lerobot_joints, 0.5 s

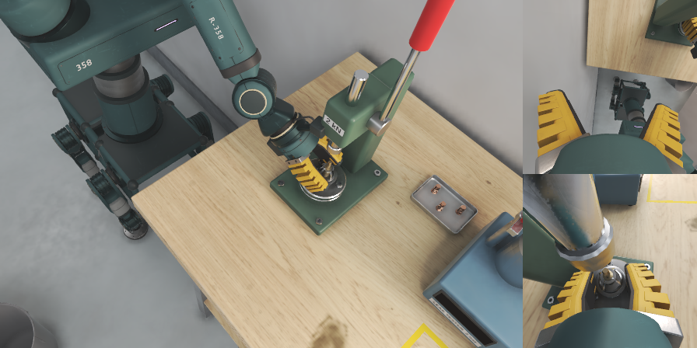R joints -41 67 -34 88 -23 -15 33, 720 76 77, 74 27 -61, 35 -94 0, 40. L joints 7 17 1 87 -21 75 -1, 533 329 316, 0 0 -100, 0 -100 0, 87. Torso joints 156. Camera 918 -307 730, -35 38 -86, 66 75 6
{"right_j1.pos": -40.7, "right_j2.pos": 66.8, "right_j3.pos": -33.8, "right_j4.pos": 87.9, "right_j5.pos": -22.8, "right_j6.pos": -15.3, "right_j7.pos": 33.4, "right_grip.pos": 46, "left_j1.pos": 7.2, "left_j2.pos": 16.6, "left_j3.pos": 1.3, "left_j4.pos": 86.9, "left_j5.pos": -21.0, "left_j6.pos": 75.2, "left_j7.pos": -0.8, "left_grip.pos": 100, "t1.pos": 155.6}

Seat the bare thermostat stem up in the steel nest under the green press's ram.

{"right_j1.pos": -40.8, "right_j2.pos": 66.8, "right_j3.pos": -33.9, "right_j4.pos": 87.9, "right_j5.pos": -22.7, "right_j6.pos": -15.3, "right_j7.pos": 33.4, "right_grip.pos": 66, "left_j1.pos": 7.2, "left_j2.pos": 16.6, "left_j3.pos": 1.3, "left_j4.pos": 87.0, "left_j5.pos": -21.0, "left_j6.pos": 75.2, "left_j7.pos": -0.8, "left_grip.pos": 100, "t1.pos": 155.6}
